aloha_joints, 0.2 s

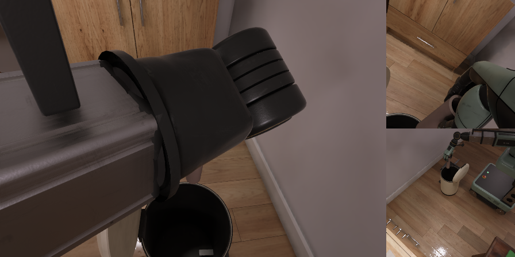R joints -30 85 87 87 33 -65 -63, 540 399 609, 0 1 -100, 10 99 1, 27, tips 15 23 125, 21 65 126, 4 66 125, -12 60 122. Torso joints 352. Camera 473 155 900, 16 70 -70, 99 -15 7
[-0.522, 1.483, 0.087, 0.087, 0.579, -1.135, -1.098, 0.28, 0.015, 0.023, 0.125, 0.021, 0.065, 0.126, 0.004, 0.066, 0.125, -0.012, 0.060, 0.122, 0.352]

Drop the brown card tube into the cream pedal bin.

[-0.452, 1.402, 0.081, 0.081, 0.613, -1.113, -1.225, 0.13, 0.017, 0.035, 0.122, 0.020, 0.057, 0.124, 0.004, 0.063, 0.124, -0.012, 0.060, 0.122, 0.352]
